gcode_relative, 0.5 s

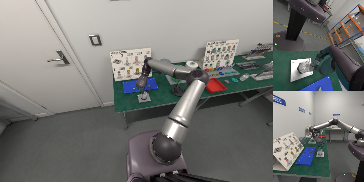R 495 18 900, -1 4 -100, -83 56 3, 15, tips 16 33 124, 23 62 126, 6 64 125, -10 41 60, -22 41 55. Base. Head -9 52. Camera 17 142 1516, 61 -9 -79, -15 -99 0

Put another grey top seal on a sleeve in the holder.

G91 G1 X-9.5 Y-8.2 Z-8.2 A0.0 B-0.1 C0.4 S0.4
M100 (thumb) -0.5 -1.2 0.0
M100 (ring) 0.1 -0.3 1.0
M100 (little) -0.3 -1.0 1.0
